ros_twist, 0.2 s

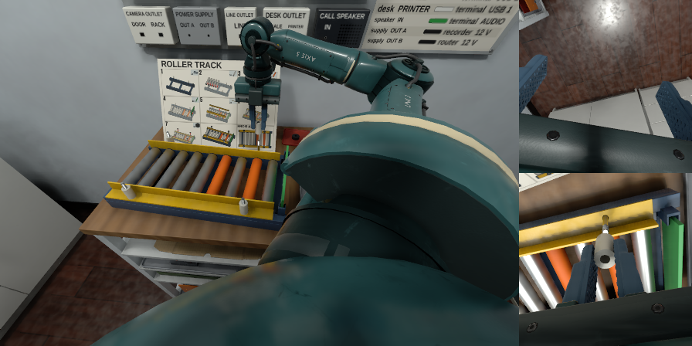R 354 -469 163, 0 -1 -100, -90 -43 0, 18. L 433 341 257, 0 0 -100, 0 100 0, 110. Base. Head -56 45. Camera 75 -67 456, 40 -58 -71, -83 -56 0

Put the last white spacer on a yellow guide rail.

right_twist: {linear: {x: 0.000, y: 0.000, z: -0.017}, angular: {x: 0.00, y: 0.00, z: 0.00}}
right_gripper: {position: 0.009}
left_twist: {linear: {x: 0.000, y: 0.000, z: 0.000}, angular: {x: 0.00, y: 0.00, z: 0.00}}
left_gripper: {position: 0.110}
cmd_vel: {linear: {x: 0.000, y: 0.000}, angular: {z: 0.00}}
head: {pan: 0.00, tilt: 0.00}
